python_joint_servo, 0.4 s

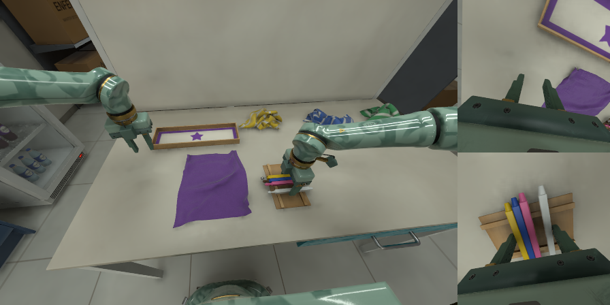R joints 106 51 -121 116 -120 76 -46, 431 -247 826, 0 0 -100, -100 0 0, 73. L joints 120 35 -128 86 -93 79 -152, 562 251 920, 0 0 -100, 17 -99 0, 39. Torso joints 277. Base. Head -6 49. Camera 169 -8 1309, 66 -6 -75, -10 -100 0
right.servo_j([1.849, 0.891, -2.119, 2.016, -2.092, 1.329, -0.802])
right.gripper.move(0.073)
left.servo_j([2.102, 0.617, -2.232, 1.493, -1.617, 1.384, -2.654])
left.gripper.move(0.039)
torso.move(0.277)
base.move(0.000, 0.000, 0.000)
head.move(-0.097, 0.850)

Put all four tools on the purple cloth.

right.servo_j([1.846, 0.885, -2.116, 2.000, -2.085, 1.327, -0.813])
right.gripper.move(0.063)
